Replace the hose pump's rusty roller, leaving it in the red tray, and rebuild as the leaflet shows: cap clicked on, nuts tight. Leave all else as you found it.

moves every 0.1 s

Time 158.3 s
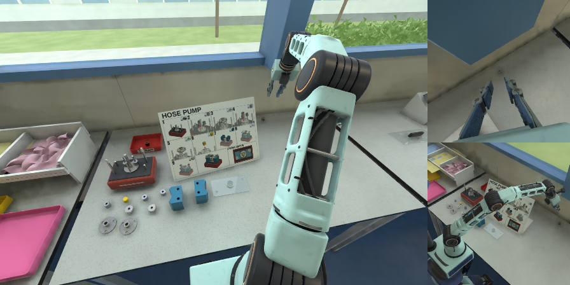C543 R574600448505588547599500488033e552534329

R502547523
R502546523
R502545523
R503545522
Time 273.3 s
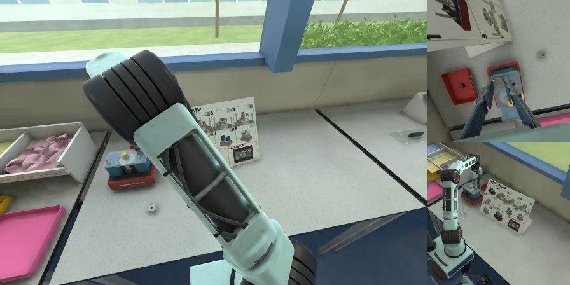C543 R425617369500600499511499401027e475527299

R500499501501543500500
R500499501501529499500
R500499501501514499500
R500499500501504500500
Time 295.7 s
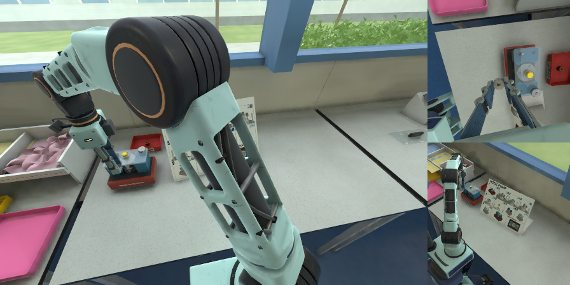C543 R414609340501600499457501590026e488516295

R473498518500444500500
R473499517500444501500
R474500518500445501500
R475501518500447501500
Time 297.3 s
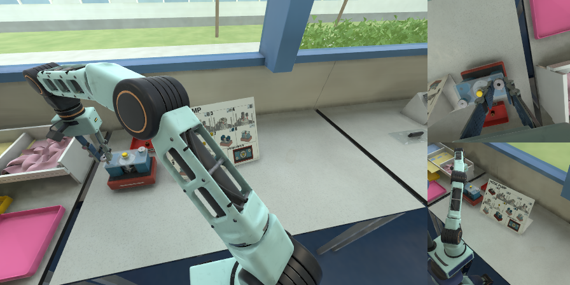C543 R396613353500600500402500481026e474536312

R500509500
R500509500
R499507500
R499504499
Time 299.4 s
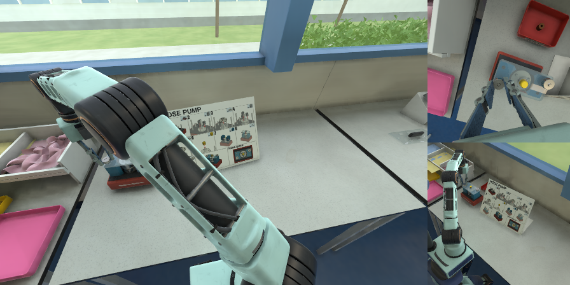C543 R397616353500600500578500562026e467535301

R500500499500557500500
R499500499500557500500
R499500499500558500500
R499499499500558500500
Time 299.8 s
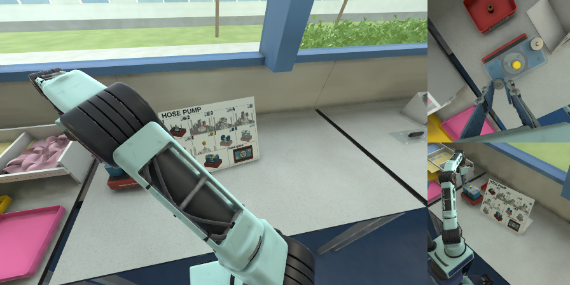C543 R397616353500600500598500482026e464536298

R499499499500557501500
R499499499500558501500
R499499499500557500500
R499499499500557500500
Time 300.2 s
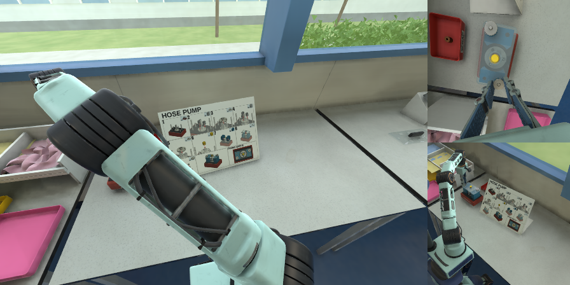C543 R397616353500600500550499413026e462537295

R499498499501553501500
R499498499501541501500
R499498499500529500500
R499498499500514500500e496502495
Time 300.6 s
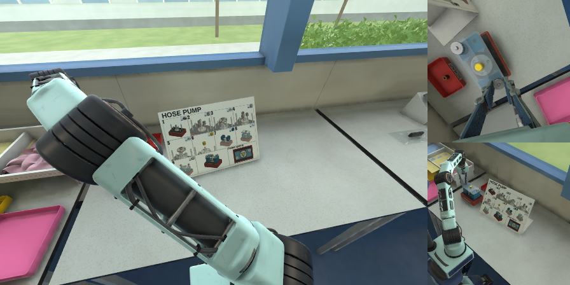C543 R397616353500600500489500401026e460538293

hold
hold
R499498499500500500500
hold
hold
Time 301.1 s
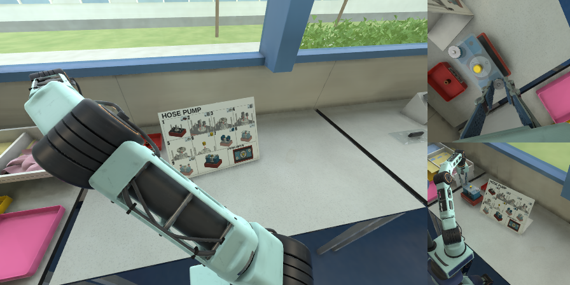C543 R397617353500600500485500401026e459538292

R499498499500499500515
R499498499500499500511
hold
R501501501500500500500
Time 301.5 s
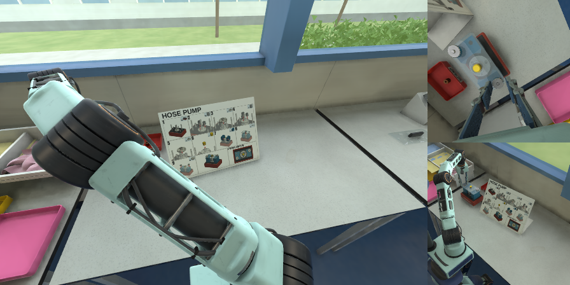C543 R397616353500600500485500401037e459538292

R501501501500499500500
R500500500500491500500
R500500500500479500500
R500500500500463500500
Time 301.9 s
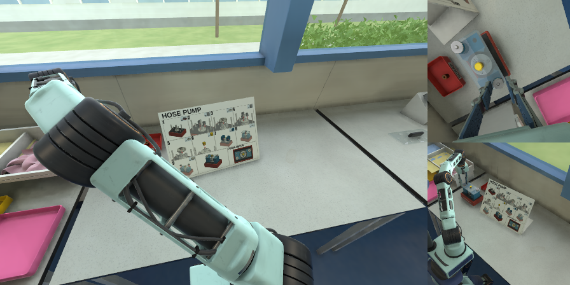C543 R397616353500600500500500400037e460538292

R500500500500451500500
R500499501500444500500
R500500500500443500500
R500500500500443500500
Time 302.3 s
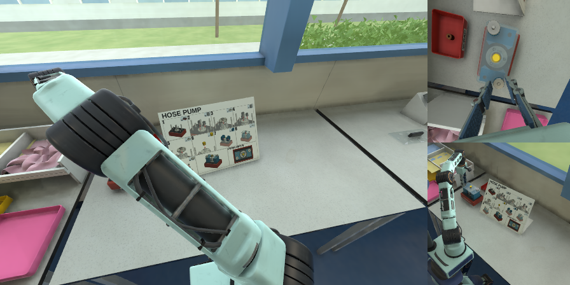C543 R397616353500600500571500429037e463536295

R500500500500442500500
R500500501500443500500
R500500500500442500500
R500500500500443500500
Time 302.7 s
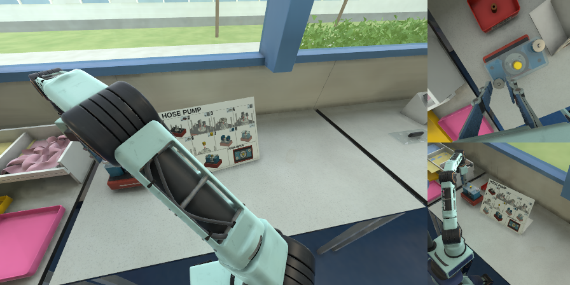C543 R397616353500600500600500508037e466535299

R500500500500442499500
R500500500500443499500
R500500500500443500500
R501500501500443500500
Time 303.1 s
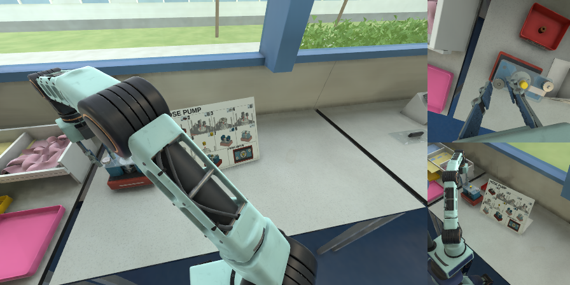C543 R397616353500600500558500581037e468535302

R500500500500443499500e503501506
R500500500500442499500
R500500500500442499500
R500500501499443500500
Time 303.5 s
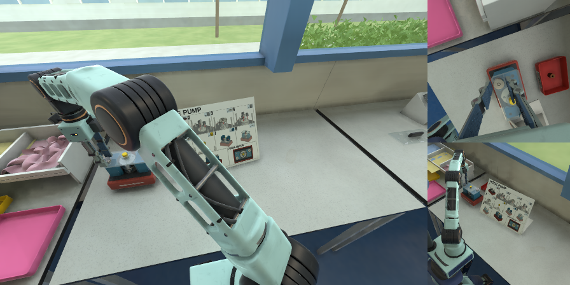C543 R397616353500600500476500597037e470535306

R500501500499444500500
R500501500500443500500
R500500500500442500500
R500500500500443499500
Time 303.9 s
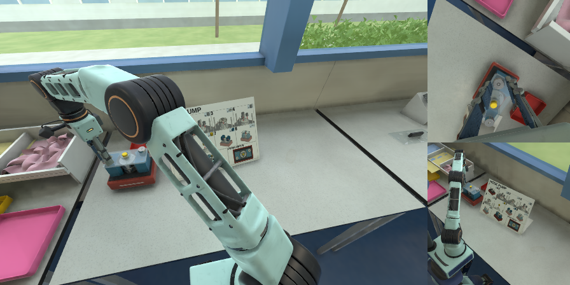C543 R397616353500600500411500546037e473535310

R500501500500442499500
R500500499500443500500
R500500500500445500500
R500500500500457500500
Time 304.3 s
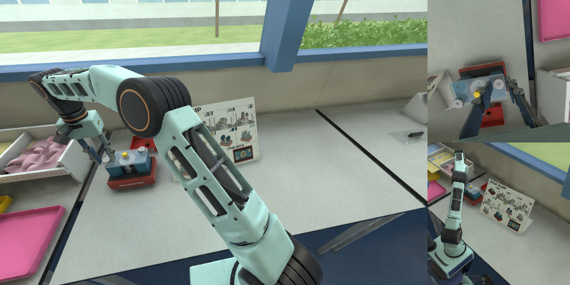C543 R397616353500600500407500463037e475536313

R500500500499472500478
R500500500499486500500
R500500501500496500500
hold
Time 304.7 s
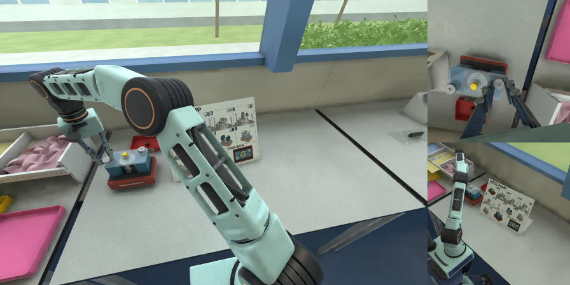C543 R397616353500600500420500440026e475537315

hold
hold
R500501500500502500500
R500501500500510500500
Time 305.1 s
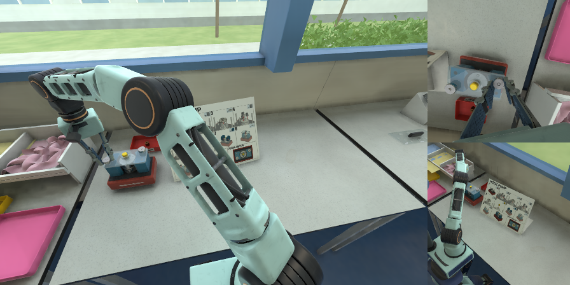C543 R397616353500600500419500441026e475537315

R500501500500521500500
R500501500500536500500
R500501500501549500500
R500501500501555500500e493497488
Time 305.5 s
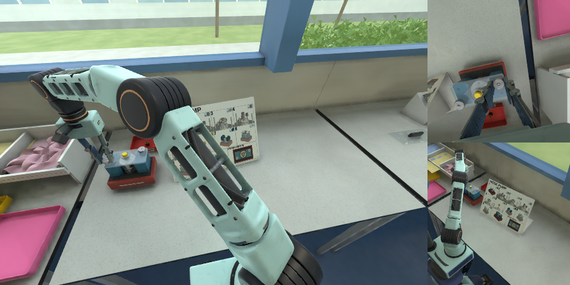C543 R397616353500600500401500488026e474536312

R500500500500557500500
R500500500500558500500
R500500500501558500500
R500500500501558500500
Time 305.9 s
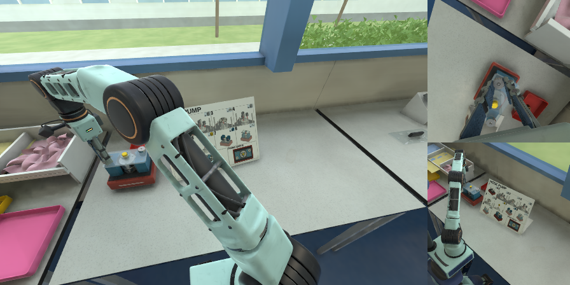C543 R397616353500600500425500566026e472535308

R500500500501558500500
R500500500501559501500
R500500501501558501500
R500500501501557500500
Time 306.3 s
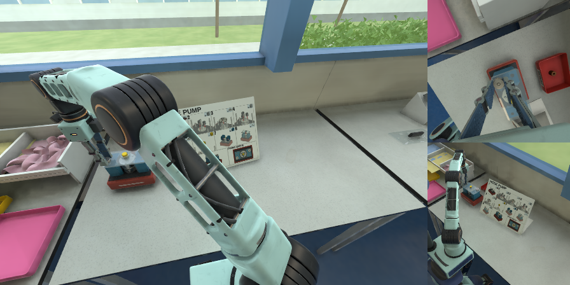C543 R397616353500600500502500600026e470535305

R500500501500558500500
R500500501500557500500
R500500501501558500500
R500500501501557500500
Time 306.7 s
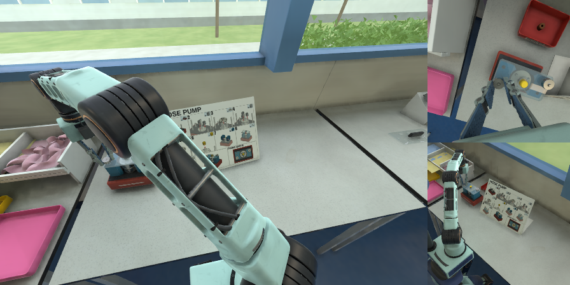C543 R397616353500600500577500563026e467535302

R500500501501558500500e492501489
R500500501501558500500
R500500501501558500500
R500500501501558500500
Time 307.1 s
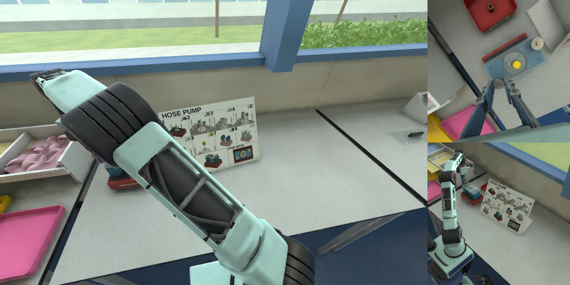C543 R397616353500600499598500482026e464536298

R500501501501558500500
R500500501501558500500
R500500501501556500500
R500500501501558500500
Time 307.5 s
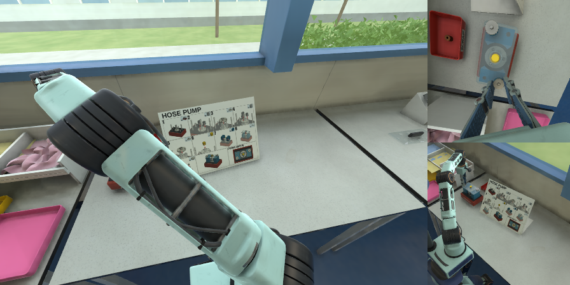C543 R397616353500600499552500414026e462537295

R500501500501555500500
R500500500501543500500
R500500500500529500500
R500500500500514500500
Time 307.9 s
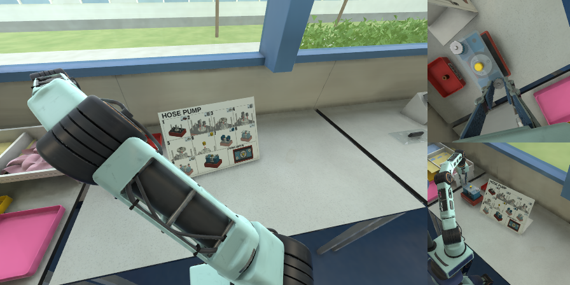C543 R397616353500600499489499401026e460538293

R500500500501505500500
hold
hold
R500500500500499500514
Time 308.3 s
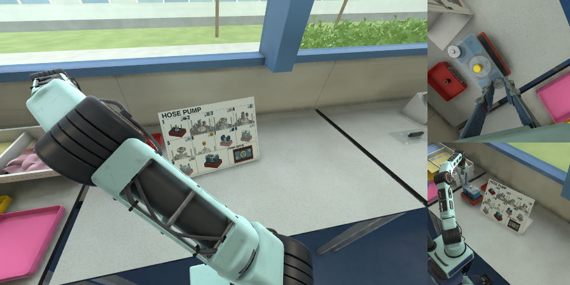C543 R397616353500600500485500401026e460538293

R500500500500499500511
hold
R500500500
R500500500501499500500
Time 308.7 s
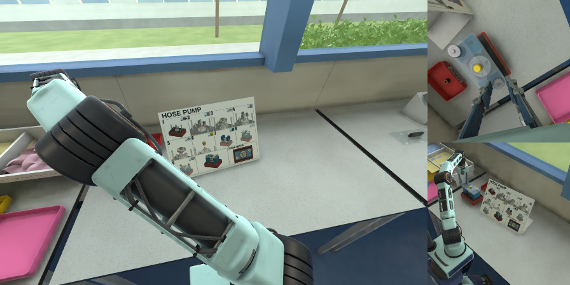C543 R397616353500600500486500401037e460538293

R500500500500491500500
R500500500500480500500
R501500501500464500500e501499502
R500500500500451500500
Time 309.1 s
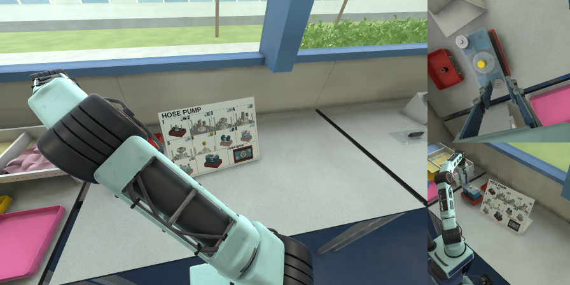C543 R397616354500600500517500401037e461537293

R500500500500445499500
R500500500500442499500
R500500500500442500500
R500500500500443500500
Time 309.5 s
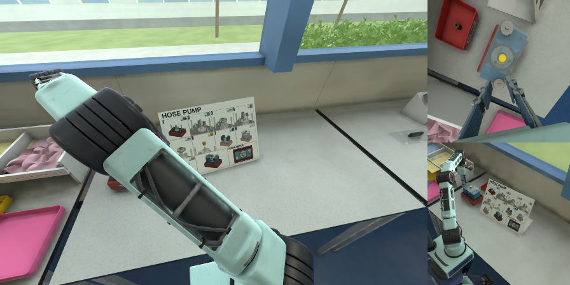C543 R397617353500600500585500447037e463536296

R500500500500443500500
R499500500500442500500
R500500500500442500500
R500500500500443499500
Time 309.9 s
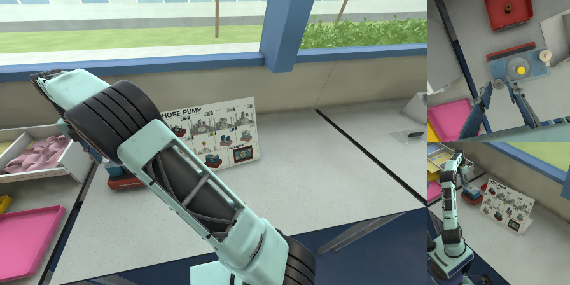C543 R397616353500600500596500529037e466535300

R500500500500442499500
R500500500499443499500
R501500500499442500500
R500500500500442500500
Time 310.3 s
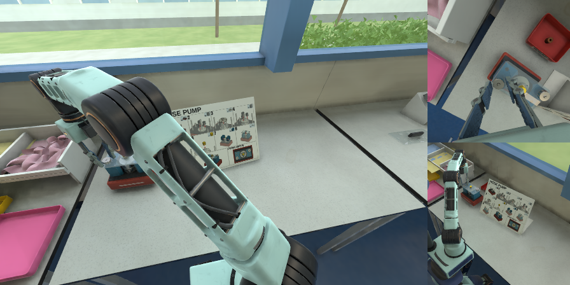C543 R397616353500600500539500592037e469535304

R500500500500443500500
R500500500500443499500
R500501500500442499500
R499500500500442500500
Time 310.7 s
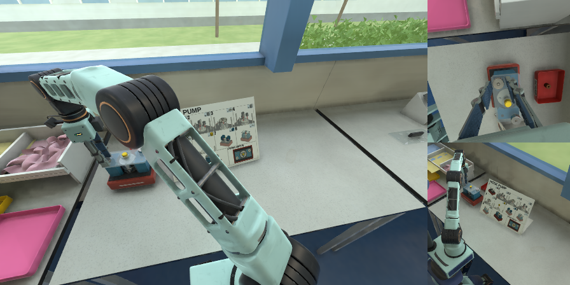C543 R397616353500600500456500590037e471535307

R500500500500443500500
R500500500500443500500e503501505
R500500500499443499500
R500500500500443499500
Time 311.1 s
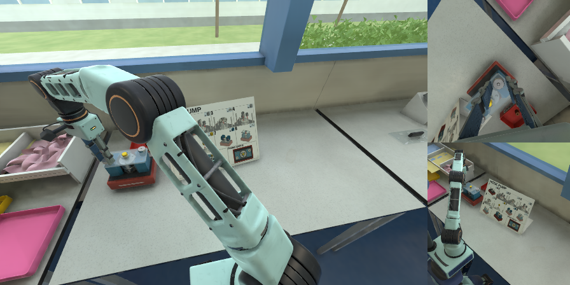C543 R397616353500600500403500525037e473536310

R500500500500443500500
R500500499500445500500
R500500500500458500500
R500500500500471500478
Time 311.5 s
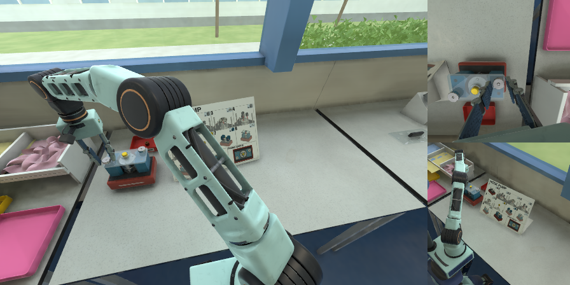C543 R397616353500600500413500451037e475536313

R500500500500486500500
hold
hold
hold
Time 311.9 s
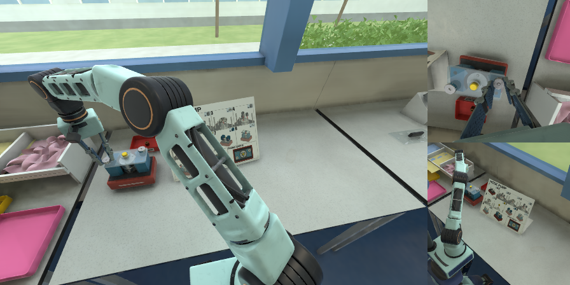C543 R397616353500600500420500440026e475537314

hold
R500500500500502500500
R500500500500509500500
R500500500500520500500
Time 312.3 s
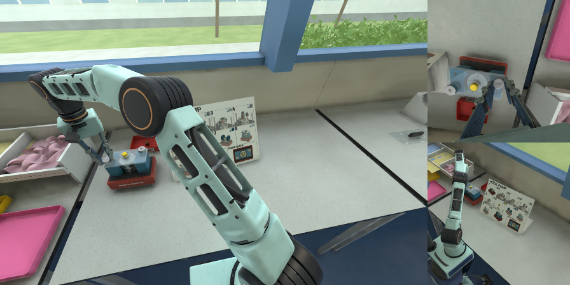C543 R397616353500600500416500445026e475536314

R500500500500536500500
R500500500500549500500
R500500500500556500500
R500500500500557501500
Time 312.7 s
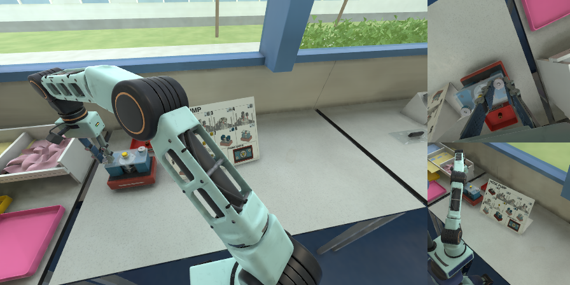C543 R397616353500600500400500509026e473536311

R500500500500557501500
R500500500500557501500
R499500500501557500500
R499500500501558500500
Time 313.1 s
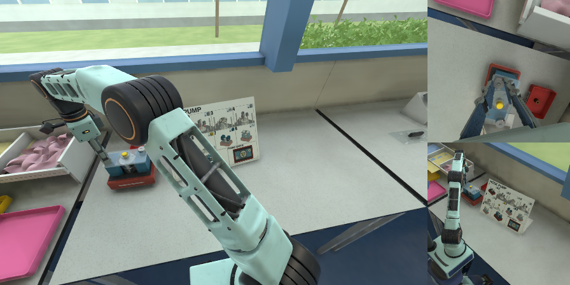C543 R397616353500600500442501581026e471535308

R499500500501557501500
R499500500501558501500
R499500501501559501500
R499500501501557500500
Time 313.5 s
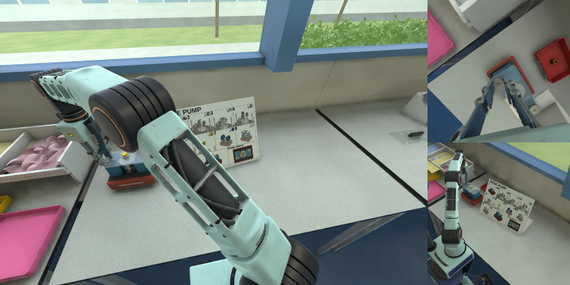C543 R397616353500600499523501597026e469535304

R499500501501558500500e492499488
R499500501501557501500
R499500501501557500500
R499500501501558500500
